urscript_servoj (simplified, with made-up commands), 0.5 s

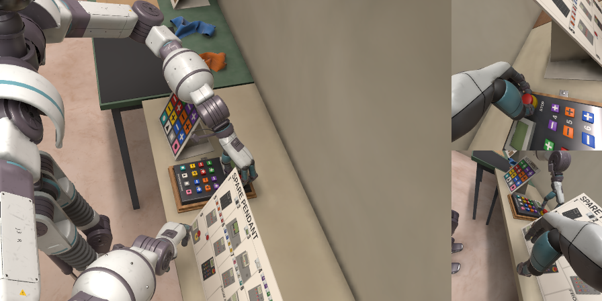R joints 31 90 -73 133 49 -16 3, 310 -293 877, 4 5 -100, 58 81 6, 70, tips 21 13 153, 30 103 155, 6 104 155. L joints 65 36 -90 106 42 -47 32, 569 -44 852, -1 0 -100, -65 76 0, 26, tips 23 -34 153, 34 -80 155, 9 -81 154. Torso joints 569. Base. Camera 275 -1005 2094, 17 65 -74, 97 -24 1
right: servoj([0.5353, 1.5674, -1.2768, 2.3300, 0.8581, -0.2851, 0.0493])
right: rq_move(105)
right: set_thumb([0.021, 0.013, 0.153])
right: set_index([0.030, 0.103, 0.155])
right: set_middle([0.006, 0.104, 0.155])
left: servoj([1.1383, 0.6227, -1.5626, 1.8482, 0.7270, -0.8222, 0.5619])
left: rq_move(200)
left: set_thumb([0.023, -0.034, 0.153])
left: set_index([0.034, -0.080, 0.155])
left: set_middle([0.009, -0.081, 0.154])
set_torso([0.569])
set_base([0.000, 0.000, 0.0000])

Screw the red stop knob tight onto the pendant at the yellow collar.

left: servoj([1.0913, 0.6114, -1.5200, 1.8771, 0.5941, -0.9247, 0.7543])
left: rq_move(183)
left: set_thumb([0.023, -0.029, 0.153])
left: set_index([0.034, -0.085, 0.155])
left: set_middle([0.009, -0.086, 0.155])
set_base([0.000, 0.000, -0.0001])
